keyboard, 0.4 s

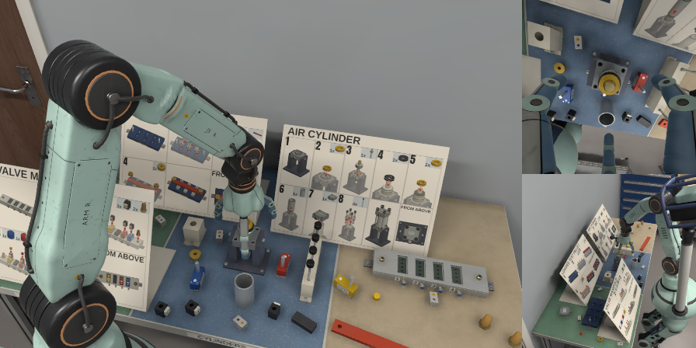R -38 822 725, 2 100 6, 88 1 -48, 133, tips 0 -74 147, 65 37 147, -65 37 148. Base. Camera 979, 0 67 74, 100 0 0

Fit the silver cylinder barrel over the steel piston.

> a6 f28 s71 e7 l2 x28 thumb 0 6 0 index -12 -6 0 middle 11 -6 0
